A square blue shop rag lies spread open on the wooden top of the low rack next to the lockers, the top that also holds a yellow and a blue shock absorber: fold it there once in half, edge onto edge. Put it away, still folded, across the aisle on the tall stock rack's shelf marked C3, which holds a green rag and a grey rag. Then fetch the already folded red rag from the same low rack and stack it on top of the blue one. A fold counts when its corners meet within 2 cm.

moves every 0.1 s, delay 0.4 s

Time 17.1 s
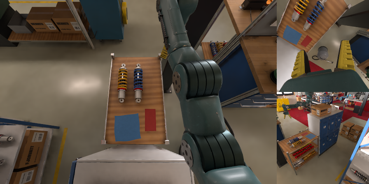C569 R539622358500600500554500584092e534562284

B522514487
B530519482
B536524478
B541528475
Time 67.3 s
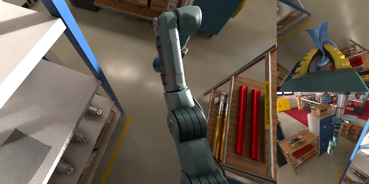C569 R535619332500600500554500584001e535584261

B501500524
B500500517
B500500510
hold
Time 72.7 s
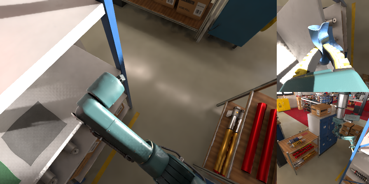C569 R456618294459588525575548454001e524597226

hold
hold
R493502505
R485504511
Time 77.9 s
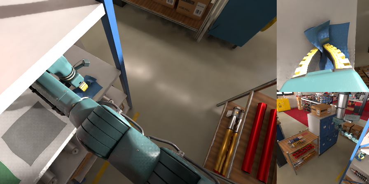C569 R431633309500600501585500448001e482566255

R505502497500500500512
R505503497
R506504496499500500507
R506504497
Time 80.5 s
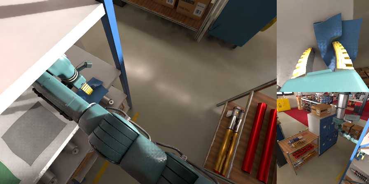C569 R431632310494600504585507448055e485571253

R494503504
hold
hold
hold
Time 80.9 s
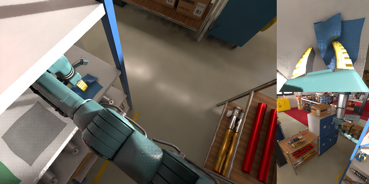C569 R424631314486599509584516448055e483568254

R500495501502500505500e510518495
R500490501505500510500
R503488500507500512500
R503488498508499513505
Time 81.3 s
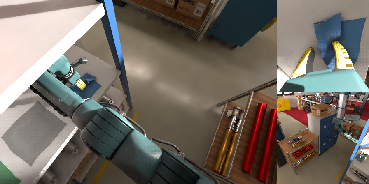C569 R423631315485598510584518448055e483568254

R504487497508500513500
R505489496507500512513
R505488496506500510500
R506489496505500508511
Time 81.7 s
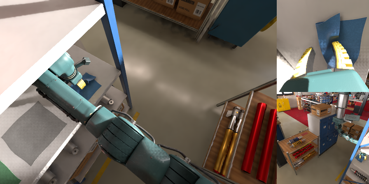C569 R424627315469593519580536451059e492582249

R505491497504500507500
R504495498503500505500
R502497499502500503500
hold
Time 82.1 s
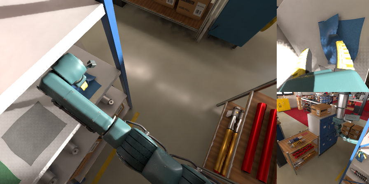C569 R427622313455585528572553456080e500591243

hold
R500499501501497498503
R500500501503494497496
R501500502505490496500
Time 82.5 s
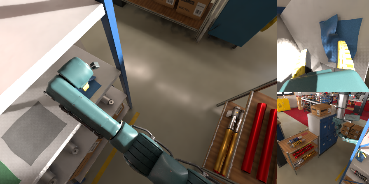C569 R428620312452582530570557457080e503594241

R503502501506488495491
R504501502506486494500
R504501502507485493497
R503500503507485493500
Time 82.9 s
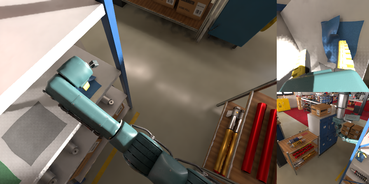C569 R428620313452583529576556466077e503593242

R503501502507484493496
R503500502507484493500
R503501502508485493497
R503501503508485493500
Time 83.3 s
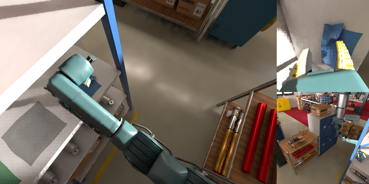C569 R429621314454585527586550489072e503592243

R503501503507484493497
R504501503506484493500
R504502503505484493497
R504502503505484494500
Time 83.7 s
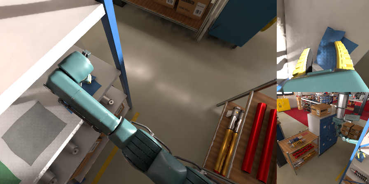C569 R431621315457586527590539518065e502591244

R503501504506484494497
R504502503505484493500
R504502502505484493497
R504501503505483494500
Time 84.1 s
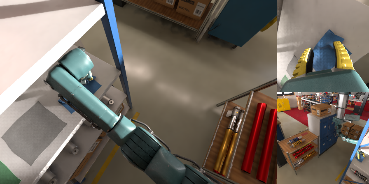C569 R432622316459588524587530540062e501590246

R504502502505483493500
R504502503504484492500
R504504502502485492496
R504505502501485491500
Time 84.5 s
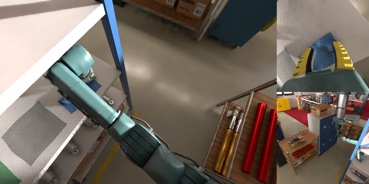C569 R434623317462590521576517562058e501588248

R503506501499486489500
R502506501499487489500
R502506501499489491500
R502506500499491493500
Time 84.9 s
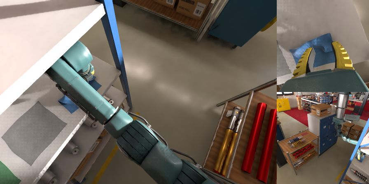C569 R435624318469594517561506579054e498585250

R501503500499494495503
R500501501
R501501501500499500497
R501500500500500500500
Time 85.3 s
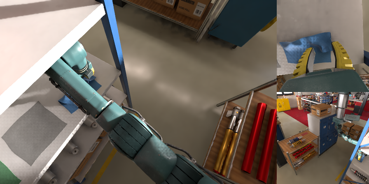C569 R436627319480597510547500588054e494579254

hold
hold
hold
R500505499499500498494
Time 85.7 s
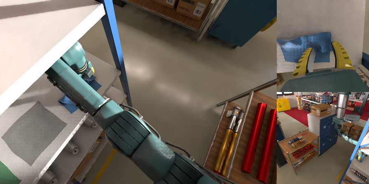C569 R437627319482598509544500590053e493578254

R499510499498500497491
R498511498498500496500
R499509497499500496500
R499505498499500498500
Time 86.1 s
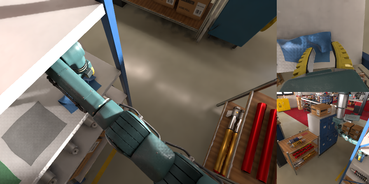C569 R437628319483598509545500590048e493578255

hold
hold
hold
R501501499500500500493
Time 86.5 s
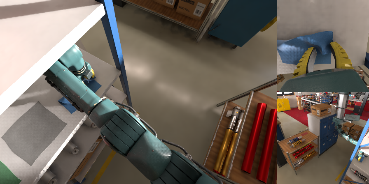C569 R436632318488599506545500590045e490576256

R501501499500500500487
hold
R499499500500500500492
hold
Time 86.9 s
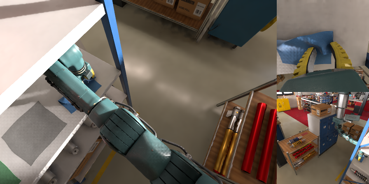C569 R436632318487599506545500590043e490576255

R500499500500500500493
R500500500
R500500500500500500492
hold
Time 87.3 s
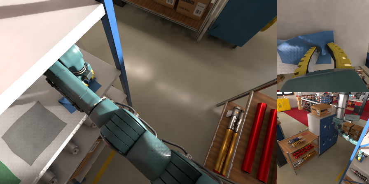C569 R436632318487599506545500590027e490576255

R501500499500500500493
hold
R500501500500500500497
hold
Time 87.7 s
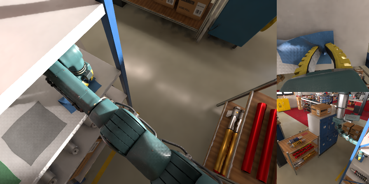C569 R436632317487599506545500590015e490576255

R500500499
R500500500
hold
hold
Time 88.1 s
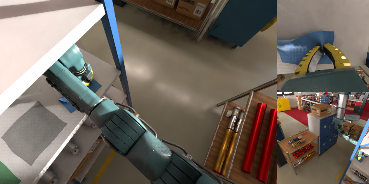C569 R436632317487599506545500590004e491577255

hold
hold
hold
R501500499
hold
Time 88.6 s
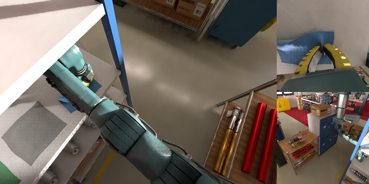C569 R436632317487599506545500590004e491577255

R500501500
R499500501
hold
R500499500
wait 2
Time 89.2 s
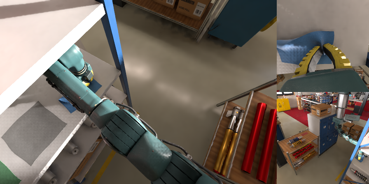C569 R436632317487599506545500590004e491577255

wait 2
R500500500500500500504
R501500499500500500505
hold
R500500500500500500497
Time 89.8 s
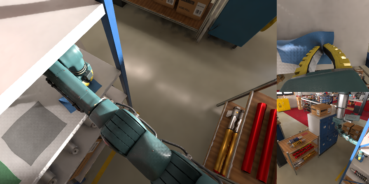C569 R436632317487599506545500590004e491577255

hold
R500500500500500500490
R500501500
hold
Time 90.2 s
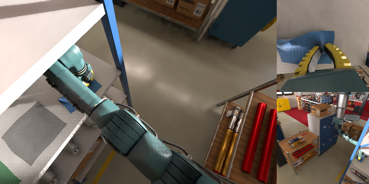C569 R437632317487599506545500590010e491577255

hold
R500500500
hold
hold
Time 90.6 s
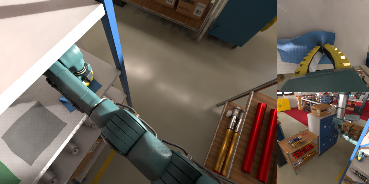C569 R436632317487599506545500590000e491577255

hold
hold
R502495496501502501500
R503490492501504502500
R504491489501505502500
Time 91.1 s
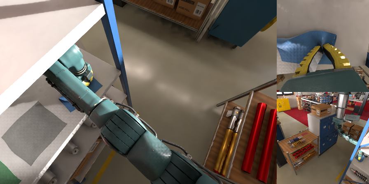C569 R436632317487599506545500590000e491577255

R504492489501506501500
R505496486499508500500
R505499485498510499500
R505500485497511499500
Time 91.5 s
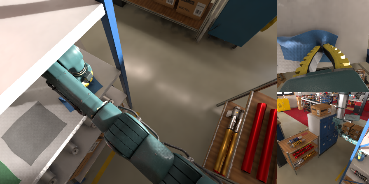C569 R437629315485599509549500587000e493580252

R504500485497510499500
R504502485497509498500
R504505486497508497500
R504506487496507496500
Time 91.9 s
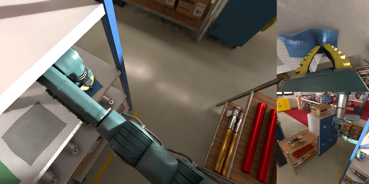C569 R440628308487599509561501580000e496584248

R504507489496506496500
R503504493
R501502497
hold
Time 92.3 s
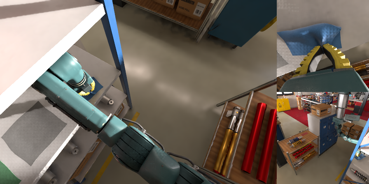C569 R441629302492599506570502571000e496586245

hold
hold
hold
hold
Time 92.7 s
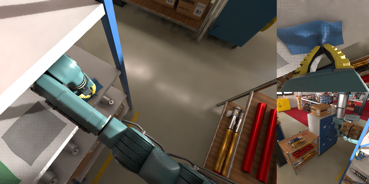C569 R442630300494600504572502569000e496586245

hold
hold
hold
hold
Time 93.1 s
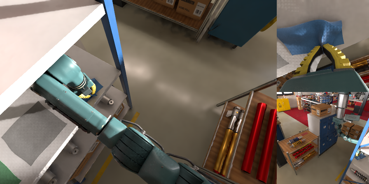C569 R442630301494600504572502569000e496586245

hold
hold
hold
hold
hold
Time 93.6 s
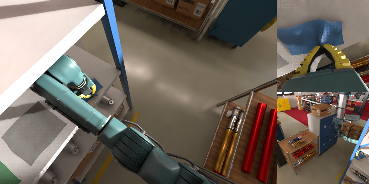C569 R442630301494600504572502569000e496586245

hold
hold
hold
hold
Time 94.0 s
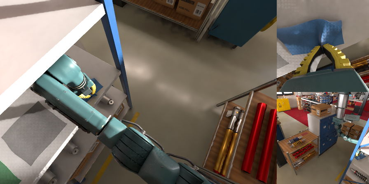C569 R442630301494600504572502569000e496586245

hold
hold
hold
hold
hold
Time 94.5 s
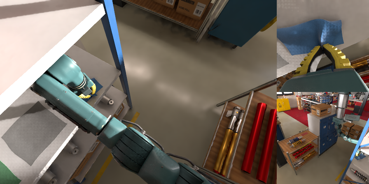C569 R442630301494600504572502569000e496586245

hold
hold
hold
hold
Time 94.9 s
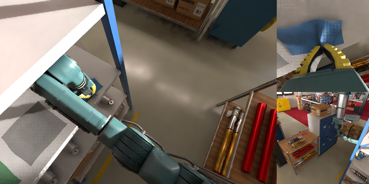C569 R442630301494600504572502569000e496586245

hold
hold
hold
R502505499498495496500
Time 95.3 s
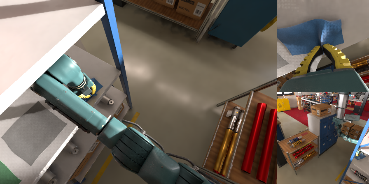C569 R442630301494600504572502569000e496586245

R503509498496490493500
R501506499497492495500
R501503499
hold
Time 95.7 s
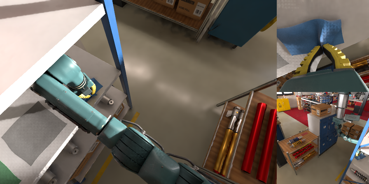C569 R442631300496600503570501571000e495586245

hold
hold
hold
hold
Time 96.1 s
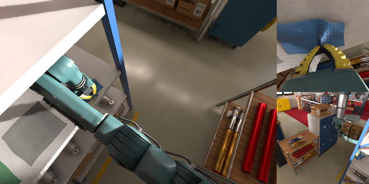C569 R443632300500600500565500576001e494584246

R501503499
hold
hold
R501503499
hold
hold
R501504499
hold
R501503499
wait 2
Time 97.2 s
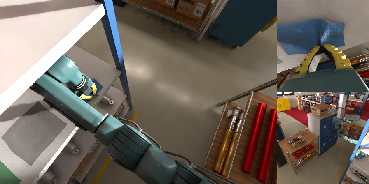C569 R443633300500600500565500576001e494584246

R502503499500500500514
R503503500500500500509
R504502502500500500511
R503501504
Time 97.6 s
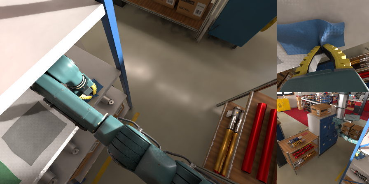C569 R443633300500600500565500576001e494584246

R503501504500500500512
R503501503
R503502503500501499506
R503502503
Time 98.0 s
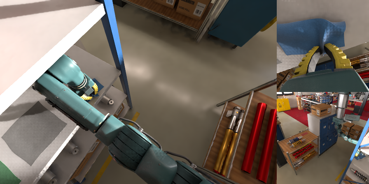C569 R444633301500600500565500576015e494585246

R503502503499500500507
R504502503
R504502503500500500507
R503503503
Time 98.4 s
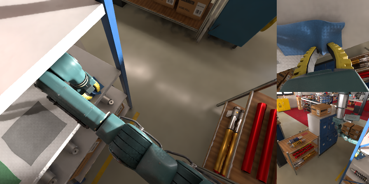C569 R445633303500600500565500576033e495584247

R503503503500500500507
R504503503
R504503502
hold
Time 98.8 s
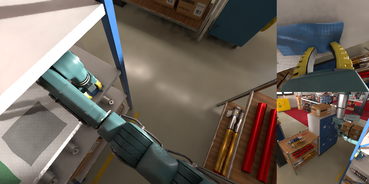C569 R446633304500600500565500576044e495584248

hold
hold
R502503500500500499505
R503503500
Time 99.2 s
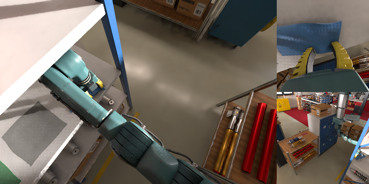C569 R447633305500600500565500576052e496584248

R503503501500500500505
R503503501
R502503501
hold
hold
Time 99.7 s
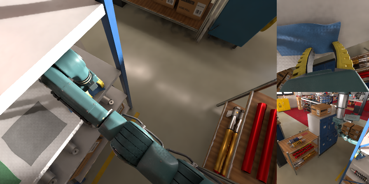C569 R448633305500600500565500576060e496585248

hold
R500494499
R498489499
R490487501503500504500
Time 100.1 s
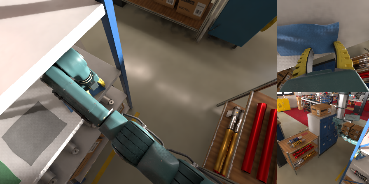C569 R448633306499600500565500576062e496585249

R483491503506500509500
R480494503508501513500
R478494503508501514505
R479494504508500513500
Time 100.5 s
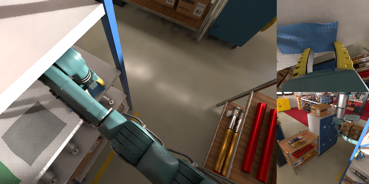C569 R445629306496600503565500576063e496583248

R481493504507500511500
R483494503506500510500
R483494502506500510500
R487495501505500508500
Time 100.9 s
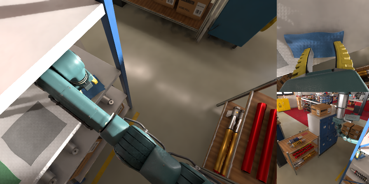C569 R437627307479597513565504576069e498587245

R491496501504500506500
R495498501502500504504
hold
hold
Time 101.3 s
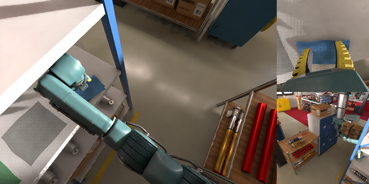C569 R430624308466592521564506576069e499590243

R500500501500500500497
hold
hold
hold
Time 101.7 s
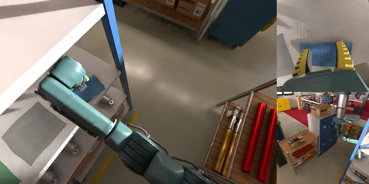C569 R429624308463590523564507576073e500591242

R508501503499500498481
R518503507498500496460
R526503510497500495462
R528503510496501494460
